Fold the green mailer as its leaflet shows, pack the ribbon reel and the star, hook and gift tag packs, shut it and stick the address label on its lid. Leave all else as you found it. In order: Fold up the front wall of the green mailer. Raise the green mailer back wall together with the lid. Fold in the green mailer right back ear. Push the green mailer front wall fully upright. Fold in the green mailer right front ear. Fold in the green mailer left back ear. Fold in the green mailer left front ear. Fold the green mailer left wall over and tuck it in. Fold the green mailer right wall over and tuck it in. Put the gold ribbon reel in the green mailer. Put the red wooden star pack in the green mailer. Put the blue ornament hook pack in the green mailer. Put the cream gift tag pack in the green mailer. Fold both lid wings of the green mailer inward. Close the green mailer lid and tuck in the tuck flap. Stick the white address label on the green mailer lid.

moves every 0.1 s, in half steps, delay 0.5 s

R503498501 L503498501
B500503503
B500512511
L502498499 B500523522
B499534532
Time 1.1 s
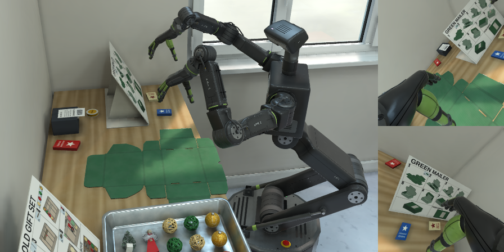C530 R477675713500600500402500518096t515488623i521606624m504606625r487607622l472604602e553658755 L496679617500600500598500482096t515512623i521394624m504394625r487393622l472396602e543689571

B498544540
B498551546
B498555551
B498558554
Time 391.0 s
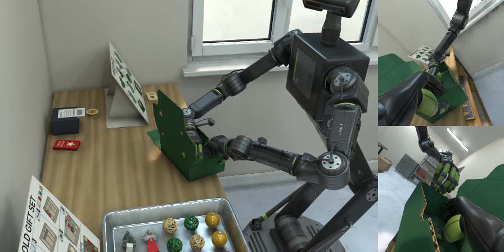C530 R517735589509581442514442420038t516530623i520594625m504571626r488572621l472573609e558693686 L536720579483594531543535417025t515473624i521433626m504433625r488433621l473431609e612674500

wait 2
Ri501493500 Li500501500m500502500
Ri502492500 Lm500503500
Ri502491500
Ri502493499 L502510499
Ri501498499
Ri499503500 Li500500501
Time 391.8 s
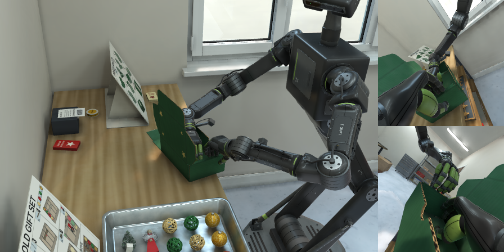C530 R517735589509581442514442420038t516530623i520594625m504571626r488572621l472573609e558693686 L536720579483593531543536417025t515473624i521434625m504432625r488433621l473431609e612674500

Li500499501
Lm499503500
hold
Li500498500
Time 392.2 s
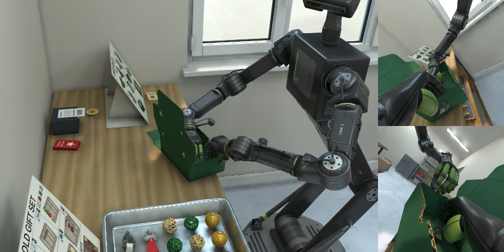C530 R517735589509581442514441420036t515528624i522585625m504571626r488572621l472573609e558693686 L536720579483593531543536417025t515473624i521434625m504433625r488433621l473431609e612674500

hold
hold
L502512499m500503500
L504514498i500498501
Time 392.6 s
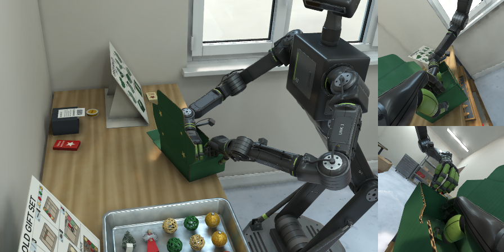C530 R517735589509581442514442420036t515527624i521585625m504571626r488572621l472573609e558693686 L536720579483593532543536417024t515473624i521435625m504433626r488433621l473431609e612674500

Lm501503500
L504516498i500498501
L504520498
L504522498
L504522498i500498500m500505499
L504522498
hold
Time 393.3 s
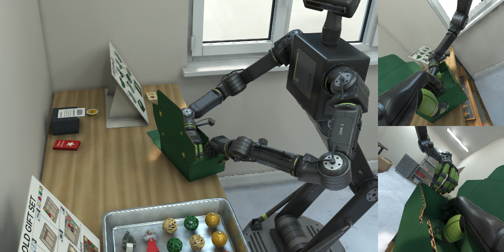C530 R517735589509581442514442420036t515527624i521585625m504571626r488572621l472573609e558693686 L536720579483593532542536417025t515473624i521434625m504433626r488433621l473431609e613674500

L504522498m500506499
hold
Li500499501m500507499
hold
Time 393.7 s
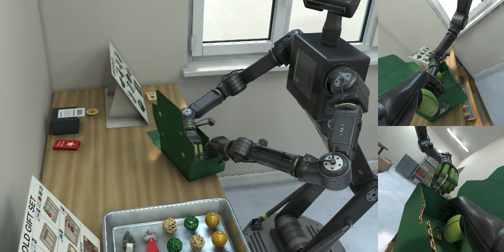C530 R517735589509581442514442420036t515527624i521586625m504571626r488572621l472573609e558693686 L536720579482593532542537417026t515473624i521433626m504432626r488433621l473431609e613675500

Li500500501
Lm501508499
hold
Rt500499500i500506500
Rt499500500i500510500 Li500499500
Rt500499500i500512499 Lm500508498
Ri500512499 Li499499500m500508498
Ri501512498
hold
Ri502511498
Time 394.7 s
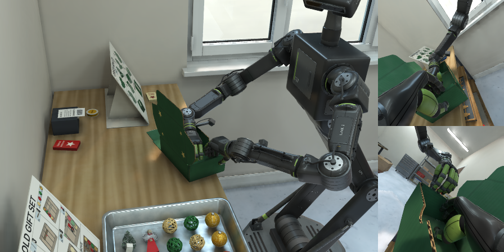C530 R517735589509581442514442420036t515528624i521586625m504571626r488572621l472573609e558693686 L536720579482593532542537417025t515473624i521434626m504432626r488433621l473431609e613675500

Li500498501
hold
Li500497501
hold
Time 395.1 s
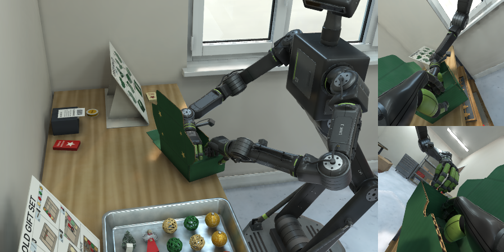C530 R517736590509581442514442420033t515533622i521592626m504571626r488572621l472573609e559694686 L536720579482593532542537417024t515473624i521435625m504433625r488433621l473431609e613675500

hold
Rt499488500i500502500
Rt498482500i500504500
Rt499481500i500505500
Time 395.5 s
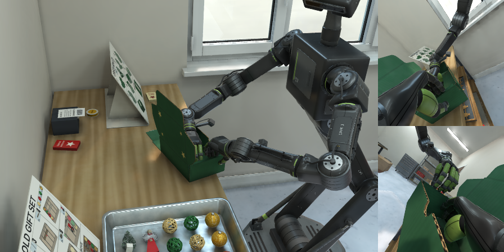C530 R517736590509581442513442420033t515534622i521592625m504571626r488572621l472573609e559694686 L536720579482593532542537417024t515473624i521434625m504433625r488433621l473431609e613675500

Rt499482501i501508500
Rt498480502i501512498 Li500497501
Rt498477503i502516497
Lm501508499
Rt500501502i501505499
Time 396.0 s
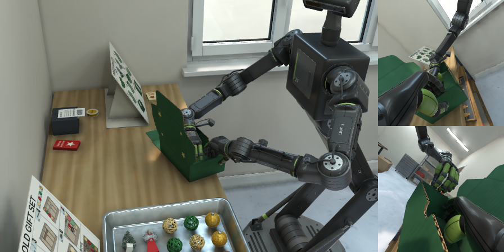C530 R517736590509581442513442420034t515532621i521591626m504571626r488572621l472573609e559694686 L536720579482593532542537417025t515473624i521434625m504433625r488433621l473431609e613675500

R504512498t501506501i501508498 Li500496500
Rt501510499i501509497
Rt500507500i502510497
Rt499499502 Li500499500m500508499
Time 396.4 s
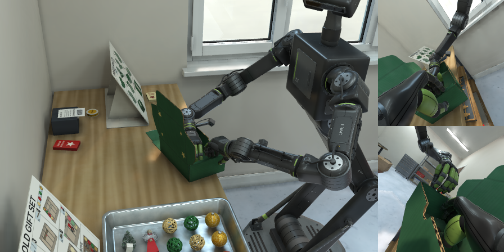C530 R517736590509581442513442420040t515525620i521589627m504571626r488572621l472573609e558694686 L536720579482593532542537417025t515473624i521434625m504433625r488433621l473431609e613675500

Rt498490503i502505499 Li500502500
Rt497481504i501501501 Li500503500m499506500
Rt496473503i501495503
Rt496471502i500492503 Li500502500
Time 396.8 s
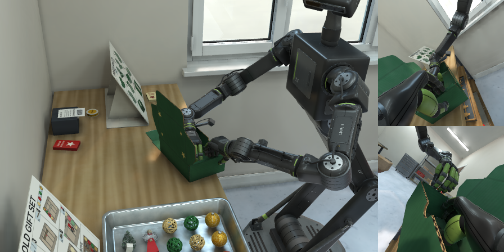C530 R517736590509582443513442420036t515532621i521594625m504571626r488572621l472573609e558694686 L536720579482593532542537417026t515473624i521432625m505434625r488433621l473431609e613675500

Ri500494502 Lm500505501
Ri500498500 Li500502500
R500510504i500505499 L504520496
R499508507 L504516498i500503499
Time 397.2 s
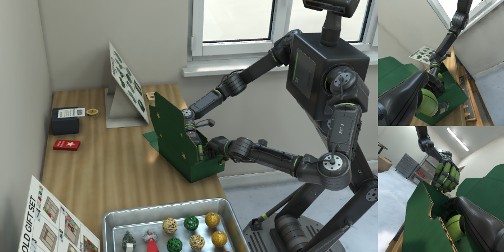C530 R517736590509581443513442420035t515534621i522596624m504571626r488572621l472573609e559694686 L536720579482593532542537417025t515473624i521432625m504435624r488433621l473431609e613675500

R500504509 L504514498m500505500
R504500509 L502512499497500495500
R509500509
R512500510t503510499i500503499 Li500499500
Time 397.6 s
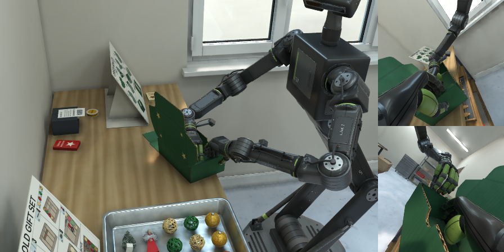C530 R518735589509581442514441420039t513525622i521587627m504571626r488572621l472573609e558694685 L536720579482593532542537417025t515473624i521432626m504434625r488433621l473431609e613675500

R514502511t505518498i501504498 Lm500503500
R517504507t507526495
R514498502t502508499i501501499
R498498501t499495501i501501500 L501498502500500500500m500502501
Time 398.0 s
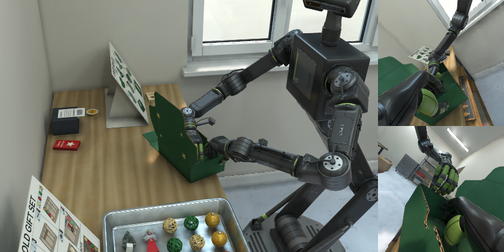C530 R518734589509581443514442420046t512520623i521591626m504571626r488572621l472573609e558693687 L536720579483593532542536417024t515473624i521435625m504435625r488433621l473431609e613675500

Rt498488503i501502501 Lm500501501
Rt498491502i501499502
Rt499495501i500497502 L503500501m500497500
hold
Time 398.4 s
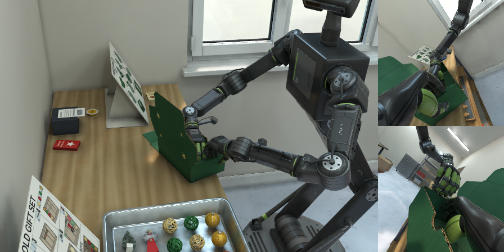C530 R520734591509582443514442419033t516534621i521594625m504571626r488572621l472573609e560694690 L536720579483593532542536417024t515473624i521434625m504435625r488433621l473431609e613675500

Ri499497500
Ri498499499 Lm500499500
R501496502i498505498
R498482510i499507497
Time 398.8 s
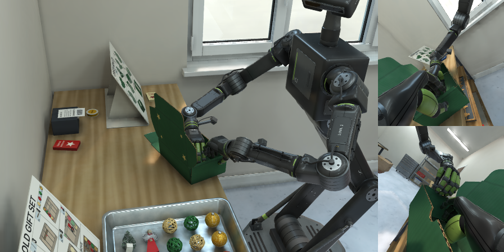C530 R520734591509581443514442420040t515528622i522595626m504571626r488572621l472573609e559694690 L535720579483593532542536417023t515473624i521434625m504437626r488433621l473431609e613675500

R496464518502502499500i500508497
R488446530505504497500i502505498
R482434540507506492500i502499501
R480430546510508488500t500497500i501496502e480452544 Lt500499500
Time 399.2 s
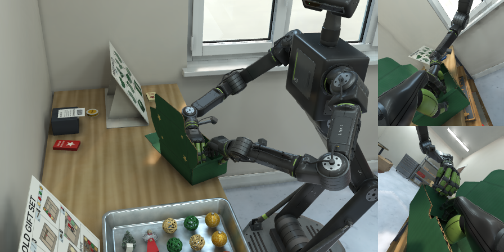C530 R520734591509582443514442420040t514526623i521591626m504571626r488572621l472573609e560694690 L536720579483593532543536417024t515473624i521434625m504434626r488433621l473431609e613675500

R480434548512510485500t500496501
R480442548514512479500t500495501
R481450547514514475500
R482460545513514473500
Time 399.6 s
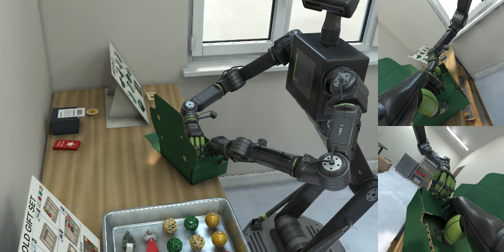C530 R519729593509582444512443419044t514526623i520598623m504571626r488572621l472573609e558691695 L536720579483593532543536417025t515473624i521434625m504434626r488433621l473431609e613675500

R484470539512512476500
R486480530510510479500
R490486521508508485500
R496494511 Lt500499500
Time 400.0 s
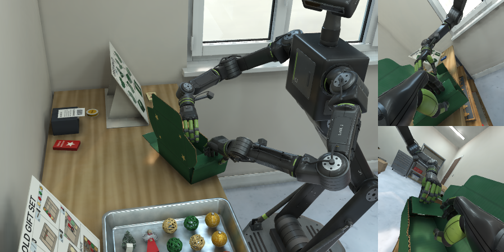C530 R514714605515586451499451413046t514523624i521595625m504571626r488572621l472573609e554680704 L536720579483593532543536417025t515473625i521434625m504434626r488433621l473431609e613675500

Rt500499500
R503498501500500500500
R503498501
Rt498491501i499497502m500508500r500508500l500508500 Lt500499499
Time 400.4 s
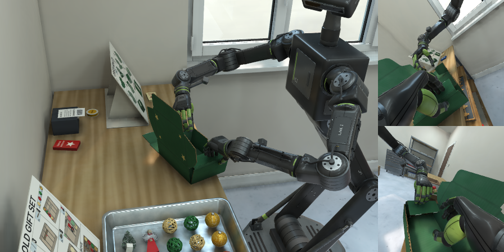C530 R510707613526586457483460410047t514521624i521595625m504571626r488572621l472573609e553674708 L536720579483593532543536417025t515473625i521434625m504434626r488433621l473431609e613675500

Rt496478501i501516496m500514501r500518501l503508500
Rt495475500i502518495m500519503r500518501l502516497
Rt495472495i503518494m501519501r499518500l499516496
Rt496474492i503516493m501519500r498518498l496515496 Lm500500499
Rt497476490i502514492m501519498r498518497l494514495
Rt498484492i501512493m500519497r498518495l495514493 Li500499500m500501499r500504500l500504500
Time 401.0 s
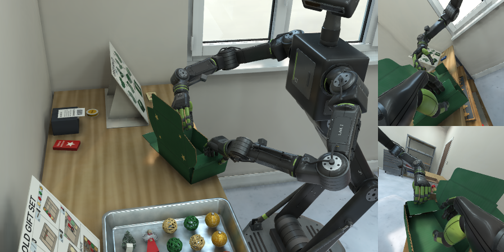C530 R510707615529586458480463409050t514519624i521595626m504572626r488573621l472575609e553673708 L536720579483593532543536417024t515473625i521434625m504434626r488433621l473431609e613675500

Ri501509493m500519495r498518493l496513493 Lt500494499i500502500m500502500r500506500l500506500
Ri501510492m500519494r498517492l496512492 Lt501488497i500505499m500504499
Rm500518492r498517491l497510492 Lt502483495i500508498m500505499
Rm500518491r499516489l497507493 Lt501491498i500503499m500504499
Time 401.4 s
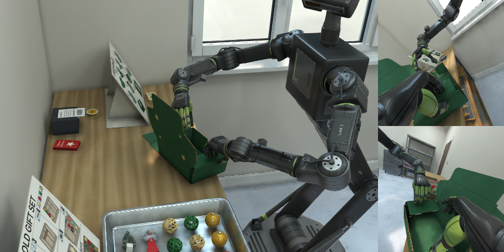C530 R510707615529586458480463409096t508486621i524616619m504596628r487597622l472594606e553673708 L536720579483593532543536417024t515473624i521434625m504434625r488433621l473431609e613675500

Ri501506494m500517489r499513491l498507493 Lt500500501i499500500m500502500r500502500l500501500
Ri501506494m500514490r499509493l497507492
R501498502499500498500i501506494m500511492r499506496 Li500499501r500502500l500502500
R499498507499504494500i500506494m500507494r500505496
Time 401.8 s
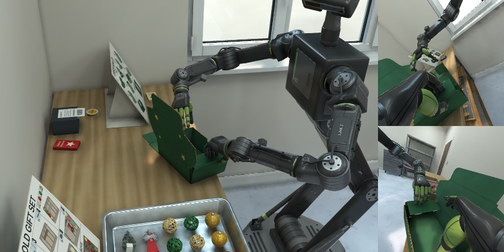C530 R510707615529586458480463409096t506470614i525629612m505621623r484621614l466611598e553673708 L536720579483593532543536417020t515470623i521436625m504434625r488438621l472436609e613675500

R496500515501508488500i500506494m500506496r500505496 Lt499502500r500501500l500502500
R493500526502512481500i500506494m500505495e501492511 Lt499503500i500499500
R489500532502514477500i501506494
R488502535501516475500i501506494 Lt500502501
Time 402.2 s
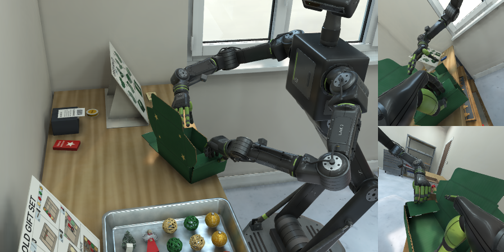C530 R510707615529586458480463409096t506470613i526633608m505642611r483638603l463621588e553673708 L536720579483593532543536417013t516465623i520438624m504437624r488440621l472438609e613675500

R490504534502518472500i501505493 Lt500502501m500500501
R489504532502518472500i501504495
R490504530502516472500i500504495
R488506529502516472500 Lt500503500i500497501m500495501r500492500l500492500
